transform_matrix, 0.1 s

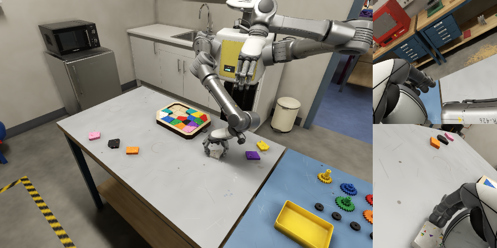R 637 55 869, 0 -3 -100, 7 -100 3, 55, tips 13 15 134, 26 87 136, 7 87 135, -11 44 71. L 616 120 1239, 0 0 -100, -100 0 0, 104, tips 9 10 133, 25 -112 135, 7 -113 135, -11 -113 131. Base. Camera 1339 233 1543, -74 -34 -58, -42 91 0
right matrix: 0.998 0.066 0.001 0.637 0.066 -0.997 -0.026 0.055 -0.001 0.026 -1.000 0.869; gripper: 0.055; thumb: 0.013 0.015 0.134; index: 0.026 0.087 0.136; middle: 0.007 0.087 0.135; ring: -0.011 0.044 0.071
left matrix: 0.001 -1.000 -0.002 0.616 -1.000 -0.001 -0.001 0.120 0.001 0.002 -1.000 1.239; gripper: 0.104; thumb: 0.009 0.010 0.133; index: 0.025 -0.112 0.135; middle: 0.007 -0.113 0.135; ring: -0.011 -0.113 0.131
base: 0.000 0.000 0.000

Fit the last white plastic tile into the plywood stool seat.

right index: 0.026 0.086 0.136; middle: 0.007 0.086 0.135; ring: -0.011 0.043 0.071
left matrix: 0.001 -1.000 -0.002 0.616 -1.000 -0.001 0.000 0.120 0.000 0.002 -1.000 1.239
